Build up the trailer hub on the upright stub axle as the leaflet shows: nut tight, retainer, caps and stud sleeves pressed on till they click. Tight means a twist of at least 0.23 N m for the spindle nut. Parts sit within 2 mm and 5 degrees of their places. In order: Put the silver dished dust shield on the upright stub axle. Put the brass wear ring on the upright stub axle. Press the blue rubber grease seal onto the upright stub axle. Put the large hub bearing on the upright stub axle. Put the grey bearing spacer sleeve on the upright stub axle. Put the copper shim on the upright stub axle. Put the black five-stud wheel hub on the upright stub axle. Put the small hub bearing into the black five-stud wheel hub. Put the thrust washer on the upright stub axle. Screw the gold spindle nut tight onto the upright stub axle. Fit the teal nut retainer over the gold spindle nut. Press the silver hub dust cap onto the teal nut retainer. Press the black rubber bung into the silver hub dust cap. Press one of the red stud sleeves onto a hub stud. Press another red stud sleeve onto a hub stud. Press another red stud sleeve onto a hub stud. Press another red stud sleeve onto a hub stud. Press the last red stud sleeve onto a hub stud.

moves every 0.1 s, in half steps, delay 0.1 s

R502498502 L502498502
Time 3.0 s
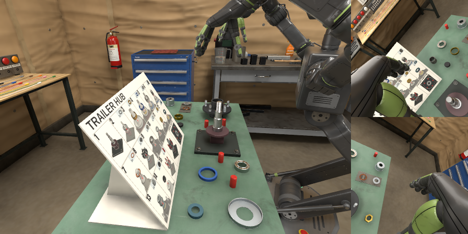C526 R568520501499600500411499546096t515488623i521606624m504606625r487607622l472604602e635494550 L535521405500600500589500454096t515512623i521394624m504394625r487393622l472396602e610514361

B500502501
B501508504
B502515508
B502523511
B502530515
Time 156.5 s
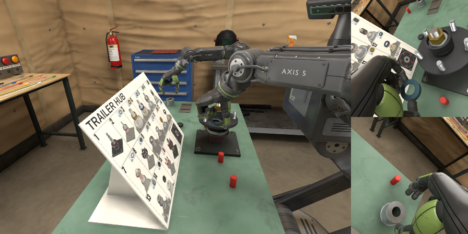C526 R489587512500600500400500501057t515511624i524583625m506583625r490540566l479539560e588540535 L532568386504600502560499420021t516478606i517429608m506456567r490458560l479459554e584513303

L526464590
L522474586
L517488573
L511500551
L506504528
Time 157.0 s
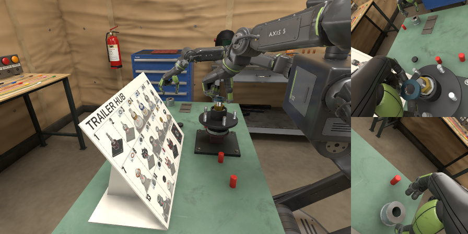C526 R489587512500600500400500502057t515511624i524583625m506583625r490540566l479539560e588540535 L538562409505600502560499420021t516478606i517429608m506456567r490458560l479459554e578498319

hold
L502498500
hold
L502498498
hold
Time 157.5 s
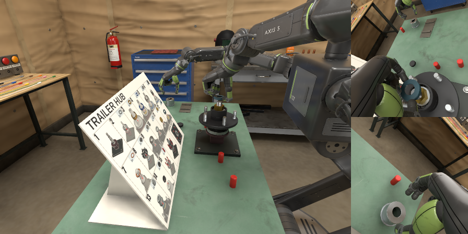C526 R489587512500600500400500501057t515511624i524583625m506583625r490540566l479539560e588540535 L538563411505600503560500420021t516478606i517429608m506456567r490458560l479459554e578498321

hold
R502498496 L502498496
hold
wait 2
L502508498507500493500
L502520496515500485500
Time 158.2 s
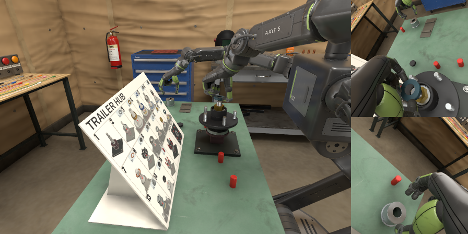C526 R489587511500600500400500501057t515511624i524583625m506583625r490540566l479539560e588540534 L538563411505600503560500420021t516478606i517429608m506456567r490458560l479459554e577499319

L500524496511500489500
R500496498 L500520498
L504516500
L504512500500500500500
hold
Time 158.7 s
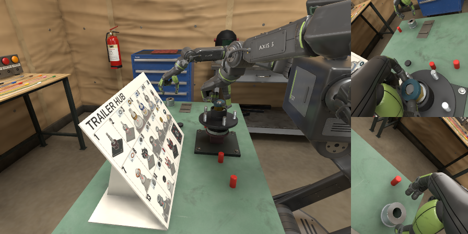C526 R489587511500600500400500501057t515511624i524583625m506583625r490540566l479539560e587540534 L538568411512599510560501420020t516478606i517429607m506456567r490458560l479459554e575503317

L502504498
Lt501498500i501504499
Li501505499r499500499l500500499
Lt500498500i500504499m500500499r500500499
Lt500499500i500501500m500500499l500500499
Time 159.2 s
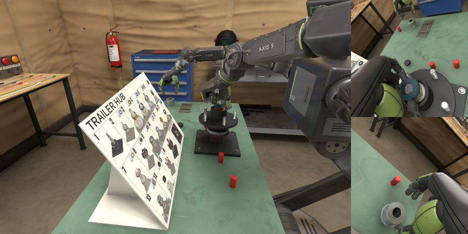C526 R489587511500600500400500501057t515511624i524583625m506583625r490540566l479539560e587540534 L538569411512599510560501420020t516478606i517429607m506456567r490458559l479459554e575503317

L502500500t500501500i500499500m500500501r500500501l500500501
L502498500t499503500i500497500m500500501r500500501
L502496500t498504500i500497500
L502488500
L502482500t500501500i499498500m500500502r500500502l500500501
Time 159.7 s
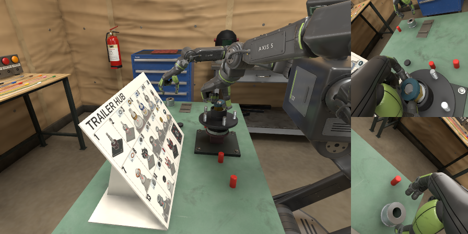C526 R489587511500600500400500501057t515511624i524583625m506583625r490540566l479539560e587540534 L538568411512599510560501420026t515482606i517426607m506456567r490458560l478459555e575503318

L502486500t501500500m500500504l500500502
Lm500500505
Lt501500500m500500504r500500502l500500502
L502498498
Lt501495500i500505500m500500502r500501504l501502503
hold
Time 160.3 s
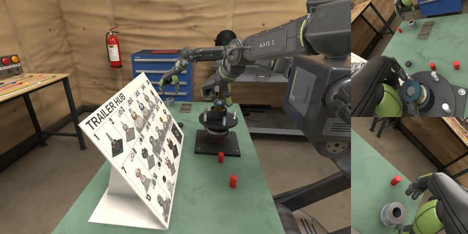C526 R489587511500600500400500501057t515511624i524583625m506583625r490540566l479539560e587540534 L538567411512599510560501420026t516482606i516425607m506457573r490459563l478459558e575503317

L504498500
Lt500501500i500504500
Li500501500
Lt500499499i500503499m500500498r500500498l500499498
Lt500498499m500500497r500500497l500500497
